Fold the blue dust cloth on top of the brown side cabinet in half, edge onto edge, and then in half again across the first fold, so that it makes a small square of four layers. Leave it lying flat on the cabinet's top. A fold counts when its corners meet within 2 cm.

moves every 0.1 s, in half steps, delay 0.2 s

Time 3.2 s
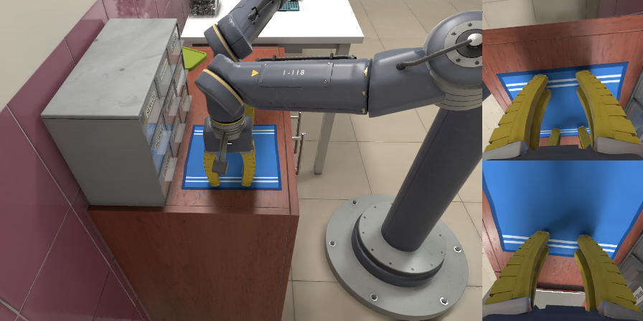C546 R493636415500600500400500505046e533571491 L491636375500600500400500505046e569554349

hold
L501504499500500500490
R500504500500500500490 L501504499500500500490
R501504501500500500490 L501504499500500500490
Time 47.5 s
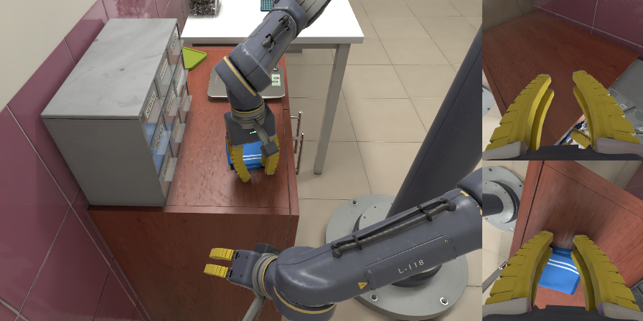C546 R505636379509599493403507476033e537577461 L486651330448570548422438506035e591571321

hold
R503504500
R504502501500500500505
R506502503
R506504503500500500509
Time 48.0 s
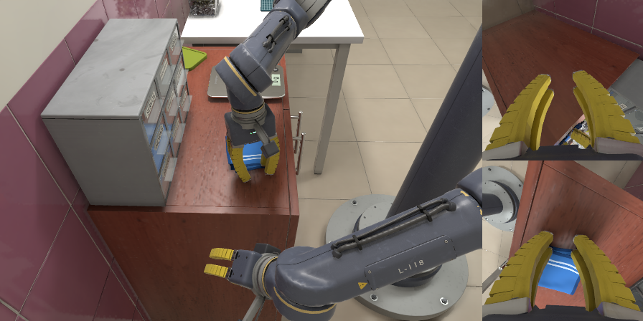C546 R505636379509599493403507476033e537577461 L486651330448570548422438506035e591571321

R507502501
R507502501500500497512
hold
R504504501
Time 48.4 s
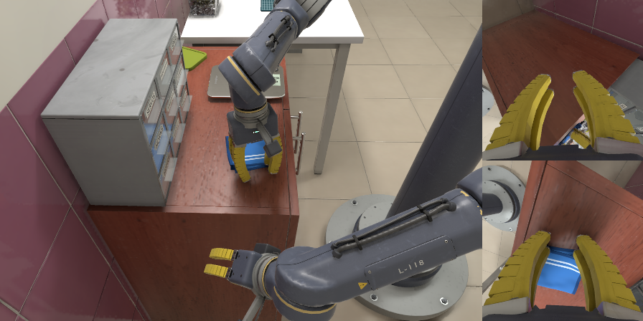C546 R506636379509599493403507476046e537578462 L486651330448570548422438506035e591571321

R504504501
hold
hold
hold
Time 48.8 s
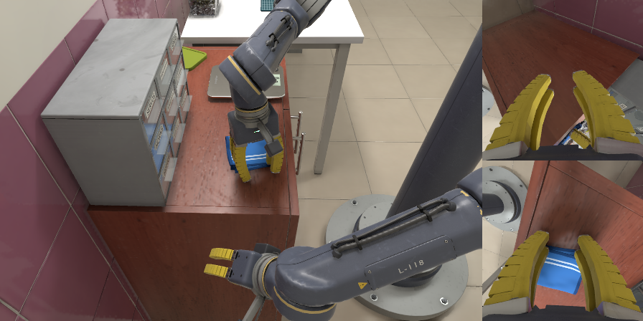C546 R506635380509599493403507476047e537578462 L486651330448570548422438506035e591571321

R501504501500502503500
R501506501500502503505
R504504501499500501500
R506504503500500500506
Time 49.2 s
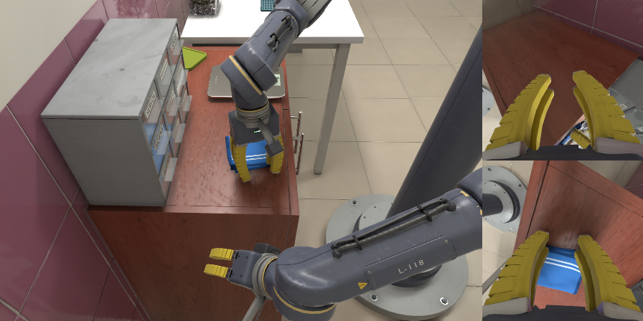C546 R506636380508599493403506476047e537578462 L486651330448570548422438506035e591571321

R507504501
R506504500
R503504500
hold
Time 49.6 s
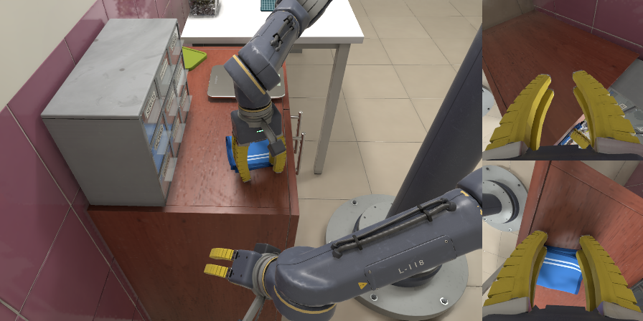C546 R507636380507600493403505476053e538579463 L486651330448570548422438506035e591571321

hold
R501504501
hold
hold
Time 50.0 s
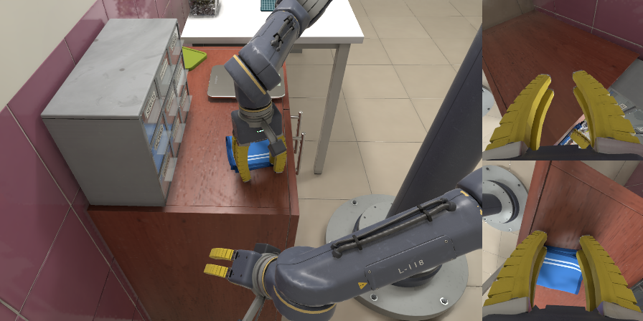C546 R507636380507600493403505476054e538579463 L486651331448570548422438506035e591571321

R503496500
R501486499
R501470496
R503452500500502500526
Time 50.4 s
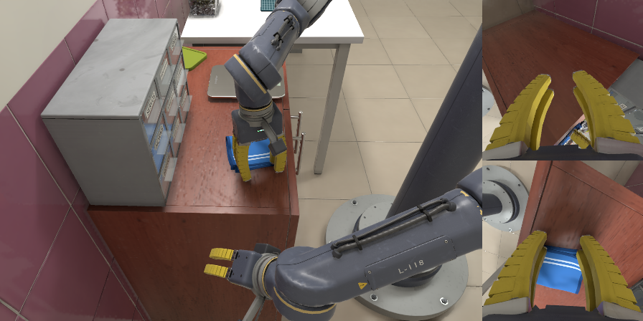C546 R508635380507600493403505476054e538578463 L486651330448570548422438506035e591571321

R508430520501514501500
R511414545504528501500
R517414568506534503500e467466572
R523424582507536501500e470462583
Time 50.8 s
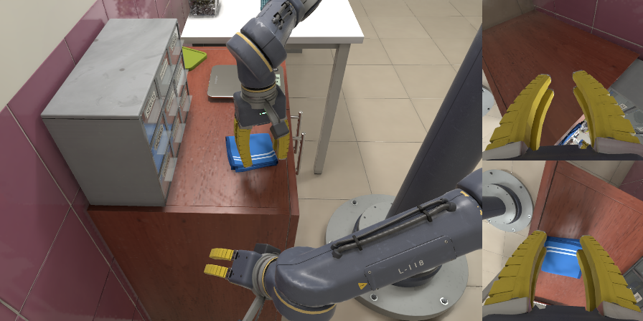C546 R509623382506600493402504483055e534575466 L486651330448570548422438506035e591571321

R525438593506536500500e473458592
R525448599506536500500e476452598
R528456605506536500500e482450600
R530462603508536500500e489450596
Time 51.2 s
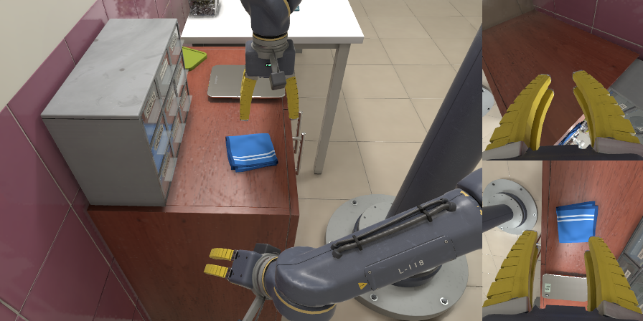C546 R513608399502600495400502508081e528568483 L486651330448570548422438506035e591571321

R525472588507530499500
R518482564504522499500
R510492535
hold
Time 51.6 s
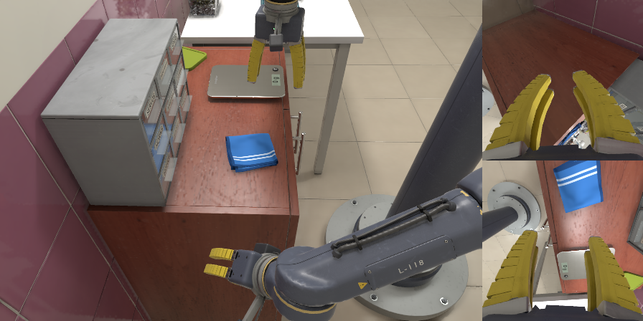C546 R519601419499600499405500531081e526559502 L486651330448570548422438506035e591571321

hold
hold
L514498503503490500500
L531494509507478499500
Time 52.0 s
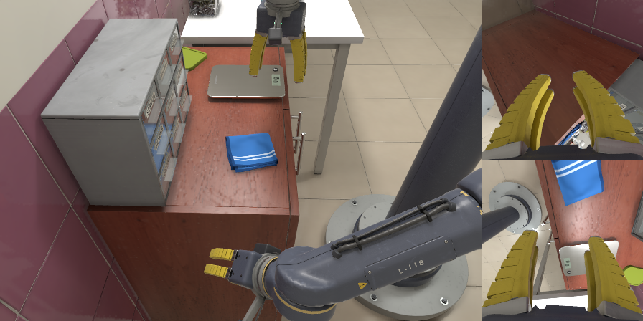C546 R520601421500600499406500534081e526557507 L486651330448570548422438506035e591571321

L549492513511468497500
L557488520516462499500
L561488521516460499500e613548463
L557488517516464499500e595540482
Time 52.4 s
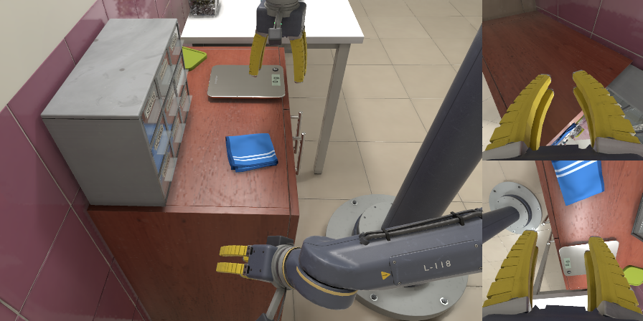C546 R519601421500600499406500534081e526557506 L493650332441569542421439490035e605578314

L541490513511472500500
L521496507507484501500
hold
L499498499
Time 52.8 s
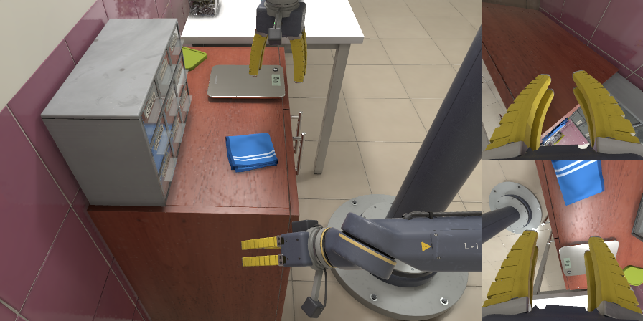C546 R520601421500600499406500534081e526557507 L503648336433566533426442467035e625586309

hold
hold
R487516484501502501460 L490504496497508500500
R476532465501502501460 L480506492494514500500
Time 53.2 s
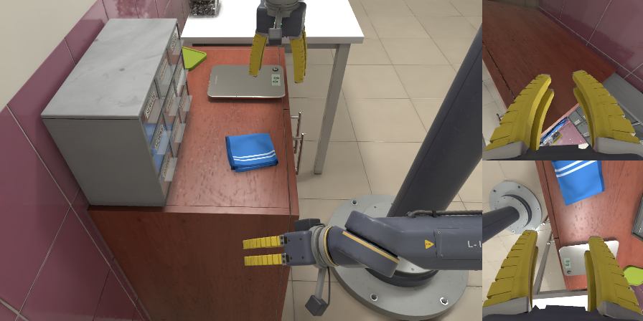C546 R520601421500600499406500534081e526557506 L503647336432566533426442466035e626587309

R466552446500500500460e511544443 L467506484493522501500
R460562441e520552435 L466508486492526500500
R459572439499500501460e524556431 L460506483490528501500
R460576441499500501460e526552432 L460508486490528501500
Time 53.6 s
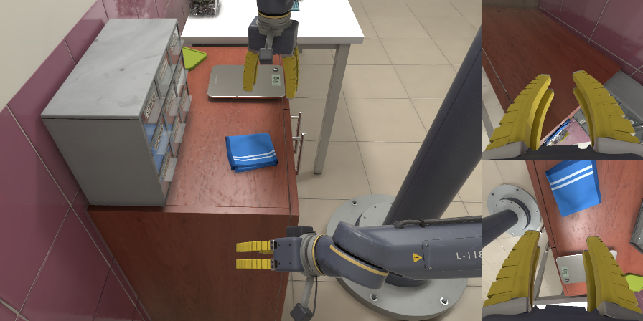C546 R514608414500600500406500534071e527561499 L499649333436567538424440477035e620584309

R462580445499500501460e528548432 L458508489490526501500
R466582449500500503465 L459508493489526500500
R475570460 L466506494490522501500
R484552476 L476504499493516501500
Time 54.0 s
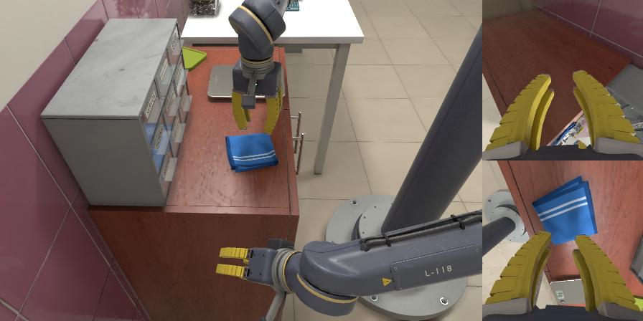C546 R506625402502600500406501534034e531571485 L490650331444569546421438496035e605578314

R492528489 L489504500496508499500
hold
R499500499
hold
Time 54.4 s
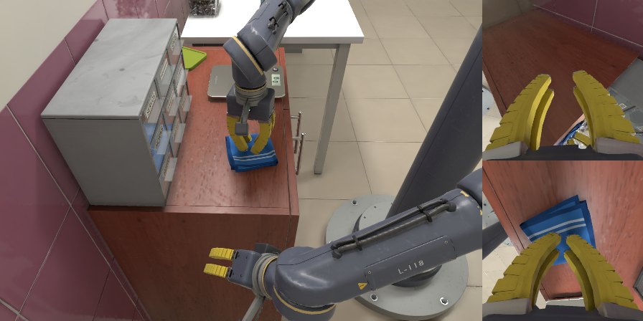C546 R503634397500600501406500534007e535576477 L486651331448570549422438506035e591570321

R500502500
R501506499
R500512500
R500514500
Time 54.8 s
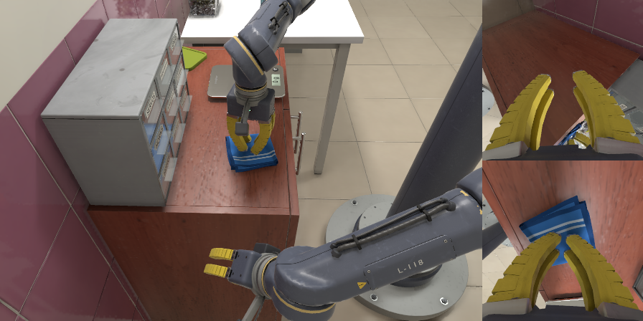C546 R503634397500600500406500534007e535576477 L486651331448571548422438507035e591570321

R500512500
hold
R500502497500498500497
R499500487500492500500
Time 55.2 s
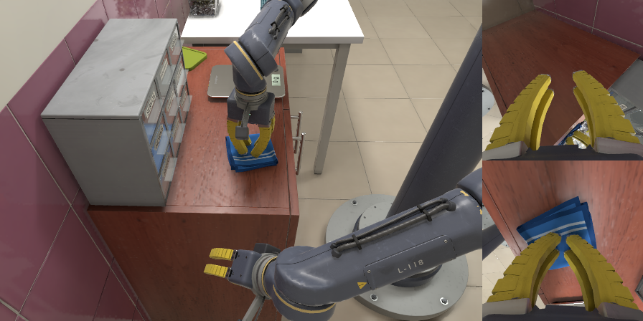C546 R503636397500600500406500534007e536577477 L486651330448571548422438506035e591570321

R494500475500484500500
R490500459500474500500
R489500452500468500506
R489500446500466500500
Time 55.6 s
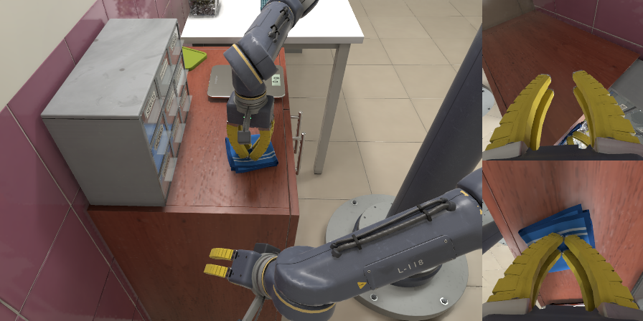C546 R502637393500600500404500527001e536577474 L486651330448571548422438506035e591570321

R487498448499466501500
R489498446499466501500
R489500446500466500500
R489500446500466500500
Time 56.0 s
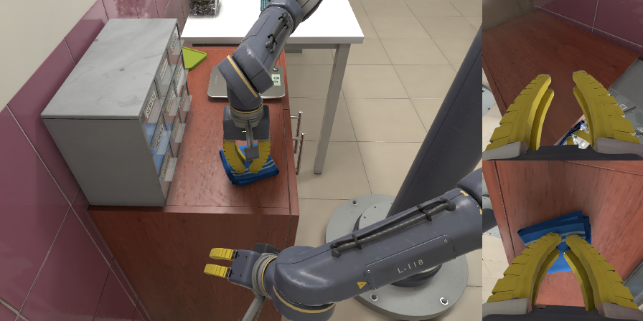C546 R500636382500600500400500502006e534575463 L486651331448571548422438507035e591570321

R489500446499468501500
R490500448499468501500
R490500448500468500500
R489500458500472500500
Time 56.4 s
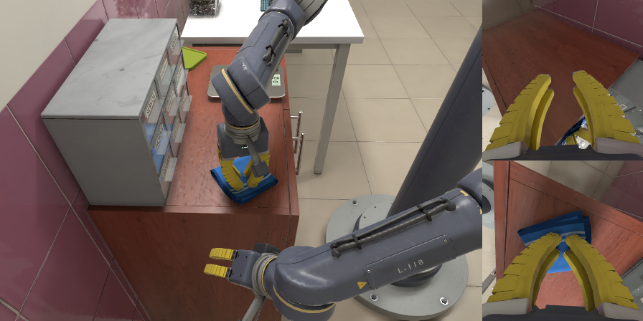C546 R497637370500600500403500476006e533571448 L486651331448571548422438507035e591570321

R493500470499480501500
R496500484499490501500
R500500494499496501500
hold
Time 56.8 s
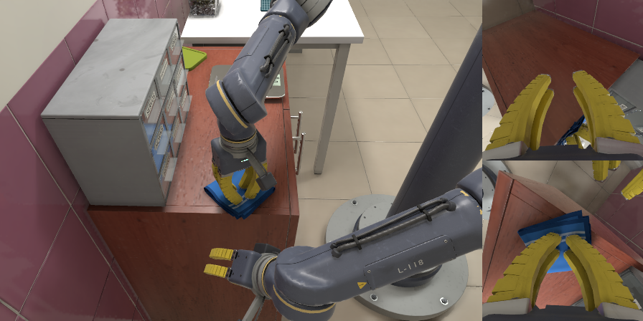C546 R496636363500600500408500461006e533568441 L486651331448571548422438507035e591570321

hold
hold
R501500507
R501500516
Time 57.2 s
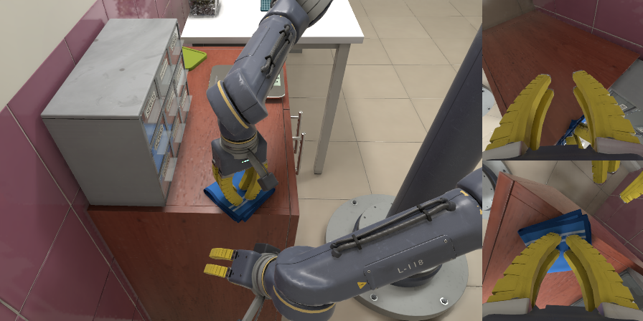C546 R496636363500600500408500461006e533568441 L486651330448571548422438506035e591570321

R500500523
R501500524
R500500528
R501500530
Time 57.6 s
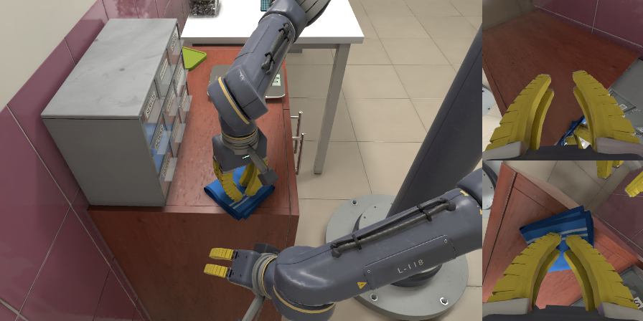C546 R496636366500600500408499461006e533569444 L486651331448571548422438506035e591570321

R501500530
R503502531501502499500
R503502528501516499500
R501500527500532500500
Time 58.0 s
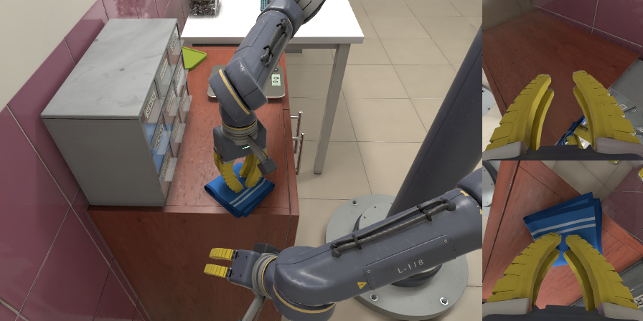C546 R496636372500600499408499461006e532570450 L486651331448571548422438506035e591570321

R504500524500540500500
R504500524500540500500
R506502523500540500500
R503500523500540500500
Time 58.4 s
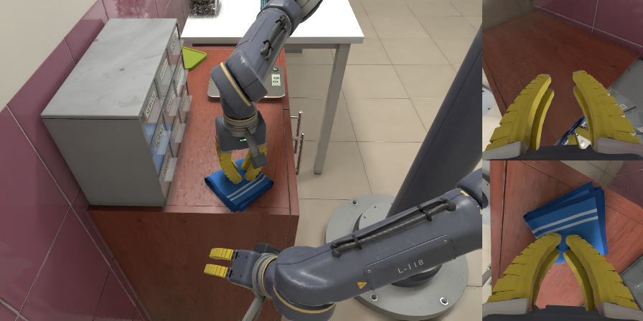C546 R497636378500600500402500482006e532572456 L486651331448571548422438506035e591570321

R501500524501540499500
R504500524501540499500e508512520
R506502523500540500500
R506500523500538500500
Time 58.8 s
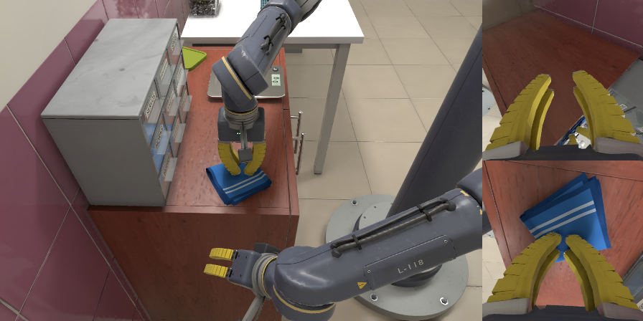C546 R497636383500600500401500511006e533574461 L486651331448571548422438506035e591570321

R501500518500532500500
R503500514500524500500
R501502507500514500500
R500500503
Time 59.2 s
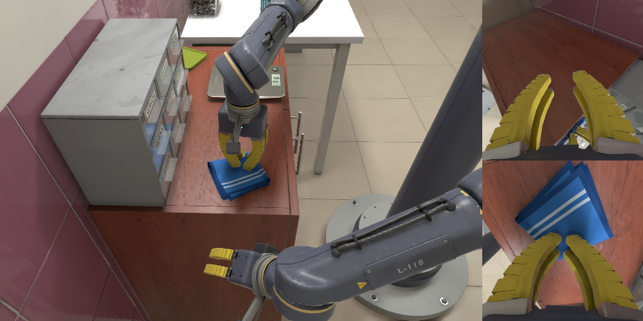C546 R498636387500600500407500536006e535576465 L486651331448571548422438506035e591570321

hold
hold
hold
R500492500 L499480501494492494500
R499484499 L497460506489486486500
